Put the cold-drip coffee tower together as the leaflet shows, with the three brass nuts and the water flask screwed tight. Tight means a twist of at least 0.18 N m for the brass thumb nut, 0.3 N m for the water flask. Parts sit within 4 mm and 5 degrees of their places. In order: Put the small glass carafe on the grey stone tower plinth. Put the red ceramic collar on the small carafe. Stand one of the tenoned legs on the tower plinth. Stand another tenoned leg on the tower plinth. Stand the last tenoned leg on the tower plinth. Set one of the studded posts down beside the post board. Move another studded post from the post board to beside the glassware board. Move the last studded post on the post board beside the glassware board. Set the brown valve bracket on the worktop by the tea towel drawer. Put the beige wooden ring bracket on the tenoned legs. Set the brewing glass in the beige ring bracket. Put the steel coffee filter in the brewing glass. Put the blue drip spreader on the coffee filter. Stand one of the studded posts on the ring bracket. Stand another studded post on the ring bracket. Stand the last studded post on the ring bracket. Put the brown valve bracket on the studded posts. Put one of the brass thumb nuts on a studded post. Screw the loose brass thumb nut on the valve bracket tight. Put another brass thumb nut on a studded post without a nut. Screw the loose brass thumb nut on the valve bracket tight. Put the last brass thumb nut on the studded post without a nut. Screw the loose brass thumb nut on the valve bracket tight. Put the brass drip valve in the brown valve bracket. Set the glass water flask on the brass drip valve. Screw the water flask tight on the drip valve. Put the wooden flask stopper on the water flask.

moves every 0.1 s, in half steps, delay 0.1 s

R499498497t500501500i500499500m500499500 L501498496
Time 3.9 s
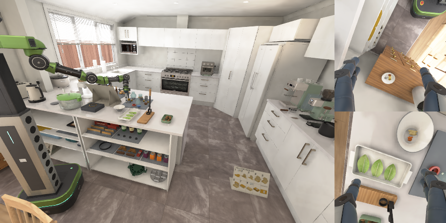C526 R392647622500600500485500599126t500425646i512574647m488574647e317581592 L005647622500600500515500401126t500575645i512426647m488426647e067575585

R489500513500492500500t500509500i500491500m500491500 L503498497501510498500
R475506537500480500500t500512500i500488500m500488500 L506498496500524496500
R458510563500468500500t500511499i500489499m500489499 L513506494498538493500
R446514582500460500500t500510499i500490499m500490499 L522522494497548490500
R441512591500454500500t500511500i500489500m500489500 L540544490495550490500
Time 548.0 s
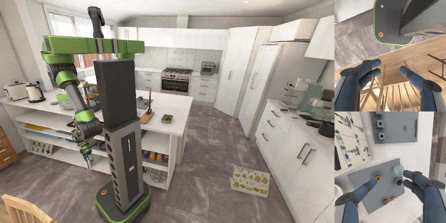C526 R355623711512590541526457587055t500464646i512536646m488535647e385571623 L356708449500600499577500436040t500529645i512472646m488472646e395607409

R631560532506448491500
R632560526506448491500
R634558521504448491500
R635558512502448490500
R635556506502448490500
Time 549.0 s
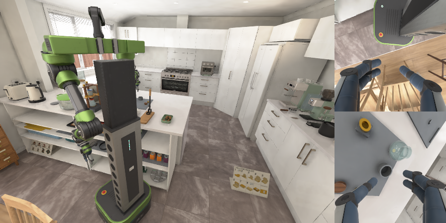C526 R406646719491589544459456580055t500464646i512536646m488535647e411587622 L356708449500600499577500436040t500529645i512472646m488472646e396607409

R601544478494450483500
R591542476494450483500
R580538476494452483500
R572536475495452481500
R563534476495452481500
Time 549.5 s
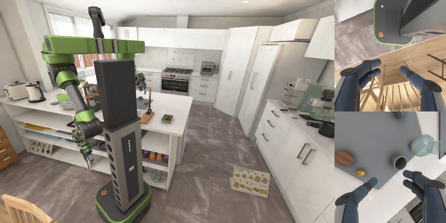C526 R425655715486592536431465563055t500464646i512536646m488535647e420592619 L356708449500600499577500436040t500529645i512472646m488472646e396607409

R556530477495452479500
R549530480495452479500
R542530482496452477500
R536530484498452478500
R530530484500452478500
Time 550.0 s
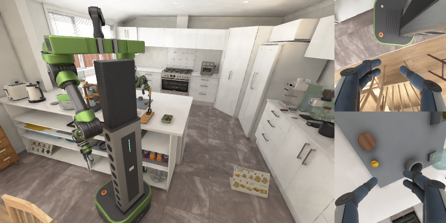C526 R436662711488595529410477538055t500464646i512536646m488535647e422597616 L356708449500600499577500436040t500529645i512472646m488472646e396607409

R523532485500452478500
R518530488502452479500
R514530491502452479500
R510526491503456482500
R507524492502462484500
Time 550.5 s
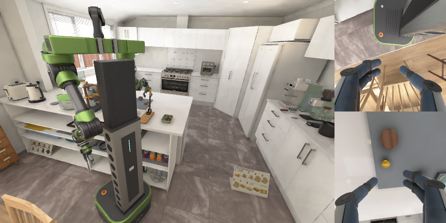C526 R441668709493597525401491506055t500464646i512536646m488535647e423604610 L356708449500600499577500436040t500529645i512472646m488472646e396607409

R502518494503470488500
R501512496504478491500
R499508497
hold
R499500497501496498500
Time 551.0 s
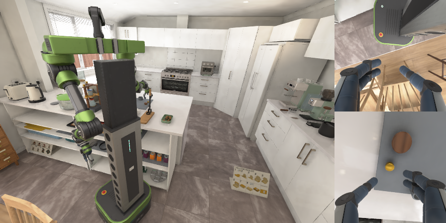C526 R442672708496597525401499486055t500464646i512536646m488535647e422608606 L356708449500600499577500436040t500529645i512472646m488472646e395607409

hold
hold
hold
hold
R501498498
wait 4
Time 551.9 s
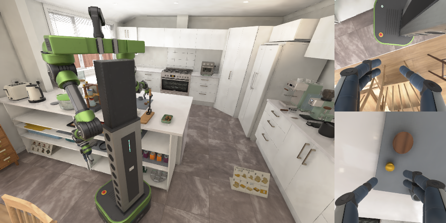C526 R442673708496597525401500484055t500464646i512536646m488535647e422608606 L356708449500600499577500436040t500529645i512472646m488472646e395607409

hold
hold
R496498499
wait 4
R500516496
R499534491502500501500
R499550491
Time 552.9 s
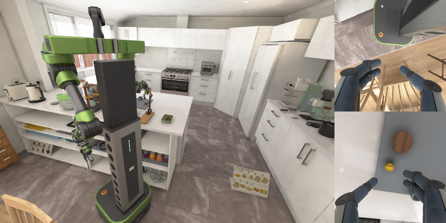C526 R442673708496597525401500484055t500464646i512536646m488535647e422608606 L356708449500600499577500436040t500529645i512472646m488472646e395607409

R500556494
R501550498
R500542500
R500526500
hold
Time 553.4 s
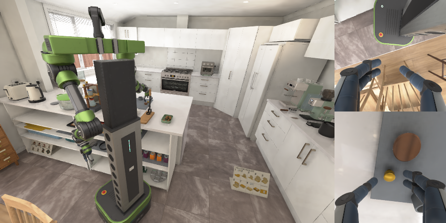C526 R442683708496597526401500484055t500464646i512536646m488535647e422607607 L356708449500600499577500436040t500529645i512472646m488472646e395607409

hold
Rt500504500i500496500m500496500
Rt500505500i500495500m500495500
Rt500505500m500495500
Rt500505500i500495500m500495500
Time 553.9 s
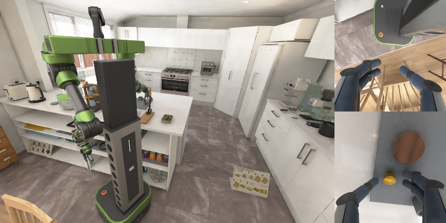C526 R442685708496597526401500484049t500467646i512533646m488533647e422606608 L356708449500600499577500436040t500529645i512472646m488472646e396607409

Rt500505500i500495500m500495500
Rt500505500m500495500
Rt500505500i500496500m500495500
Rt500505500i500496500m500495500
Rt500505500i500496500m500495500
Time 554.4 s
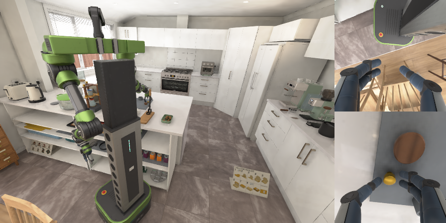C526 R442685708496597526401500484035t500474646i512527646m488525647e422606608 L356708449500600499577500436040t500529645i512472646m488472646e395607409

Rt500505500i500496500m500495500
Rt500505500i500496500m500495500
Rt500505500i500496500m500495500
Rt500505500i500496500m500495500
Rt500501500i500496500m500495500
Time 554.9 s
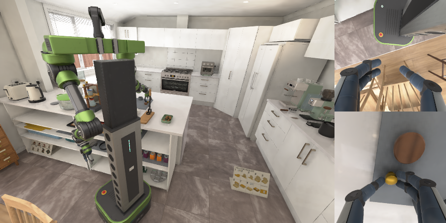C526 R442685708496597526401500484022t500481646i512521646m488518647e422606608 L356708449500600499577500436040t500529645i512472646m488472646e395607409

Rt500507497i500496499m500495498
Rt500519491i500487495m500487494
Rt500529484i500479491m500479490
Rt500529484i500477490m500477490
Ri500476490m500477490
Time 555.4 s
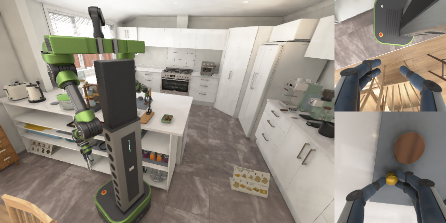C526 R442685708496597526401500484016t500484644i512519646m488516646e422606608 L356708449500600499577500436040t500529645i512472646m488472646e395607409

Rt500527486
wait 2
R499494497
R499480497
R500462496
R500450496
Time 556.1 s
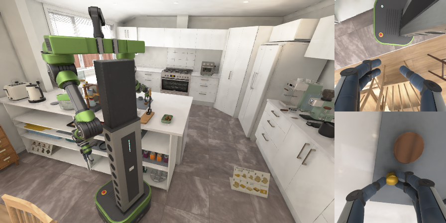C526 R442684708496597526401500484016t500485644i512519646m488516646e422606608 L356708449500600499577500436040t500529645i512472646m488472646e396607409

R500448494
R500460496
hold
hold
hold
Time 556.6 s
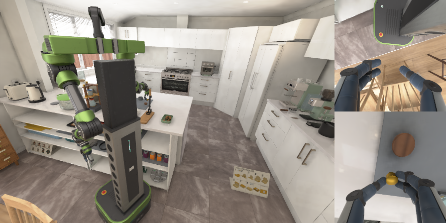C526 R442676708496596526401500485016t500485644i512519646m488516646e422609605 L356708449500600499577500436040t500529645i512472646m488472646e395607409

R501496498
hold
Rt500526487i500475489m500477489
hold
R489484496500498500500
R470458495500490500500
R444432491500482500500
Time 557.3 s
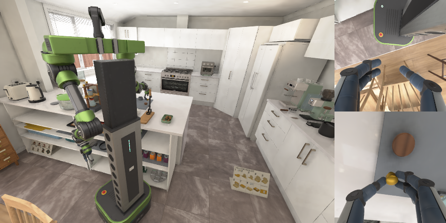C526 R442676708496597526401500484016t500485644i512519646m488516646e422609605 L356708449500600499577500436040t500529645i512472646m488472646e396607409

R418412485499476502500
R396404480497474501500
R386406479497472501500
R380410478497472501500
R380414478497472501500
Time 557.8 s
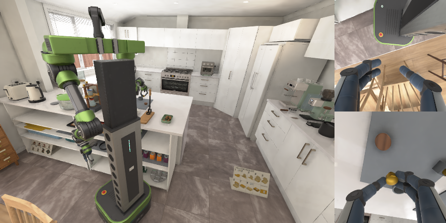C526 R426661706492597524404499471016t500485644i512519646m488516646e417613601 L356708449500600499577500436040t500529645i512472646m488472646e396607409

R378414476499472502500
R379412474499474502500
R378412471499474502500
R377412469498474499500
R375412468498474499500
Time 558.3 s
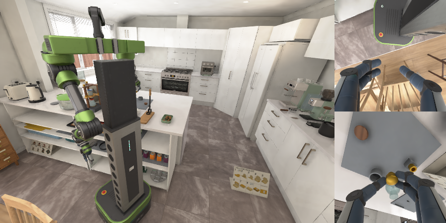C526 R403645702487597522411499454016t500485644i512519646m488516646e408614599 L356708449500600499577500436040t500529645i512472646m488472646e395607409

R373416467498474499500
R372420469499474502500
R372422471499476502500
R369424472499476502500
R365426472497476501500
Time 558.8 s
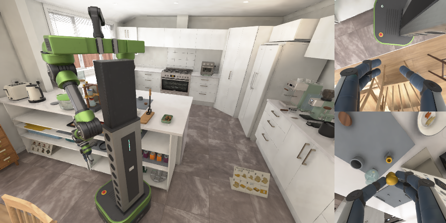C526 R378629696484597519421499439016t500485644i512519646m488516646e398610601 L356708449500600499577500436040t500529645i512472646m488472646e395607409

R365428471498474499500
R366430469498474499500t500525488i500474488
R368434465500474500500
R367440462499474502500
R365446462499472502500
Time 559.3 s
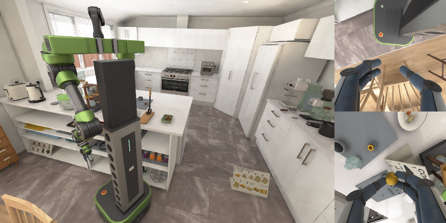C526 R352616691482597515432498427016t500485644i512519646m488516646e385602603 L356708449500600499577500436040t500529645i512472646m488472646e395607409

R367450462500472500500
R377458462500472500500
R395466467500474500500
R422476474500480500500
R455486484
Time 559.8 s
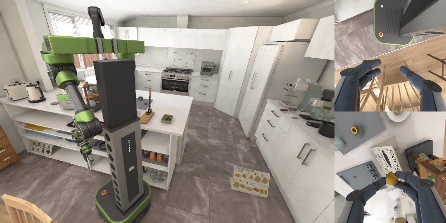C526 R326607685480597511447498415016t500484644i512519646m488515646e373594603 L356708449500600499577500436040t500529645i512472646m488472646e395607409

hold
R495496496
hold
hold
B498502505
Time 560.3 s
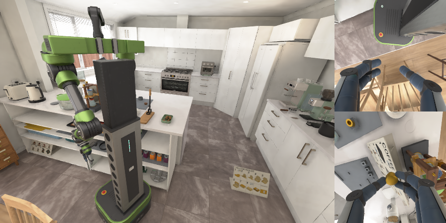C526 R321605683479597509451498413016t500484644i512519646m488515646e370592603 L356708449500600499577500436040t500529645i512472646m488472646e395607409

B491506519
B483511536
B478514546
B479514544
B486510530
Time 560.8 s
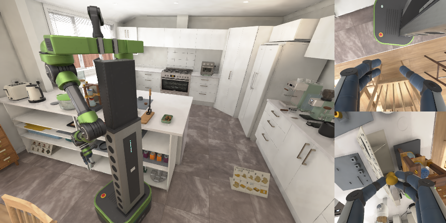C526 R306606670478597507459498409016t500484644i512519646m488515646e362593593 L361708440500600499582499443040t500529645i512472646m488472646e404607403

hold
hold
hold
hold
hold
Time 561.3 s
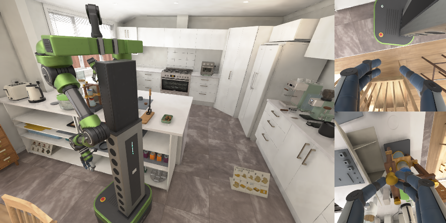C526 R298605660478597506463498407016t500484644i512519646m488515646e358592587 L365708433500600500585500447040t500529645i512472646m488472646e409607399

hold
hold
hold
hold
hold
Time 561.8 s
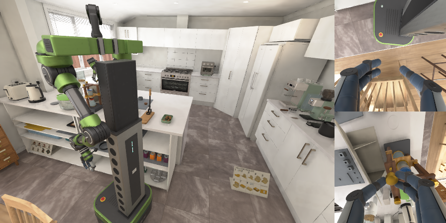C526 R298605659478597507464498407016t500484644i512519646m488515646e358592587 L365708432500600500585500447040t500529645i512472646m488472646e409607399

hold
Rt500525488i500474487
hold
hold
L501500498
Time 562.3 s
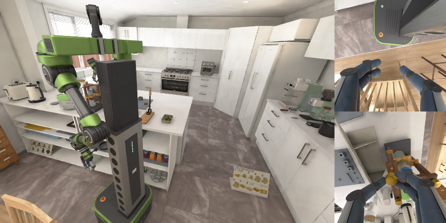C526 R297605660478597506463498407016t500484644i512519646m488515646e358592587 L365708433500600499585500447040t500529645i512472646m488472646e409607399

hold
hold
hold
hold
hold
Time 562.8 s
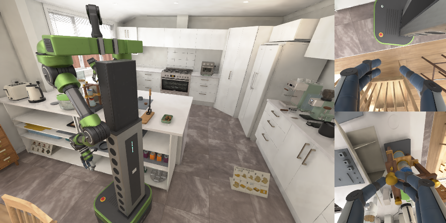C526 R297605660478597506463498407016t500484644i512519646m488515646e358592587 L365708433500600499585500447040t500529645i512472646m488472646e409607399

hold
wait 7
R502506494
R501514492
R501518492
R502518494
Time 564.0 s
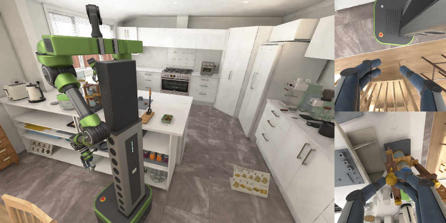C526 R297606660478597507463498407016t500484644i512519646m488515646e358593587 L365708433500600499585500447040t500529645i512472646m488472646e409607399

R503518497
R503518499
R503512499
hold
hold
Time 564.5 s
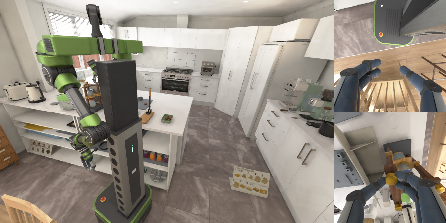C526 R298610659478597507463498407016t500484644i512519646m488515646e359595586 L365708433500600499585500447040t500529645i512472646m488472646e409607399

hold
hold
hold
R501498498502500501500
R503498499
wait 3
R503498497500502500500
R503498497500516500500
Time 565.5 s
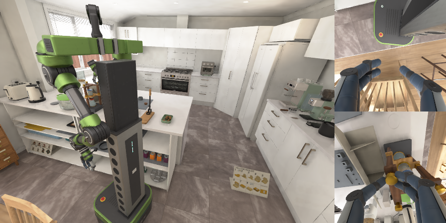C526 R298610659478597507463498407016t500484644i512518645m488515646e359595586 L365708433500600499585500447040t500529645i512472646m488472646e409607399

R503498497500532500500
R503498497500546500500
R503498497500552500500
R503498497500554500500
R501498496500554500500
